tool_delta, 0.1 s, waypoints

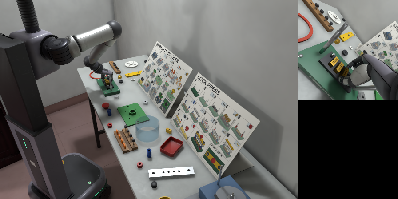R -275 843 1429, 1 100 1, 91 -1 42, 14, tips 13 20 104, 12 56 105, 6 38 52, -9 36 47. Base. Camera 887, -1 57 82, 100 2 0

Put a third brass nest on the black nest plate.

R500500500500500500486t500500500i500500500m500499501r500500500 B500500500
